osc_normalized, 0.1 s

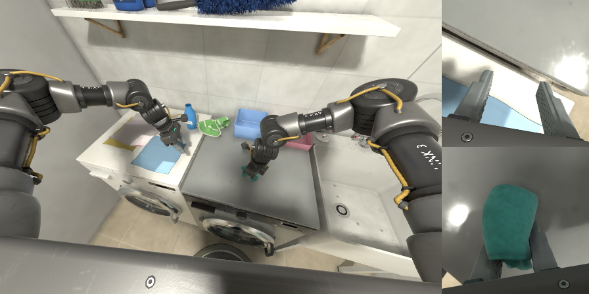R 475 -100 345, 6 8 -100, 81 -59 0, 27. L 555 222 421, 3 -34 -94, -100 -9 0, 50. Base. Head 5 50. Camera 127 7 946, 64 6 -77, 9 -100 0

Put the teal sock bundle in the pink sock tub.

[0.004, -0.005, 0.025, 0.000, 0.000, 0.000, 0.52, 0.000, 0.000, 0.000, 0.000, 0.000, 0.000, 0.09, 0.000, 0.000, 0.000, 0.000, 0.000]
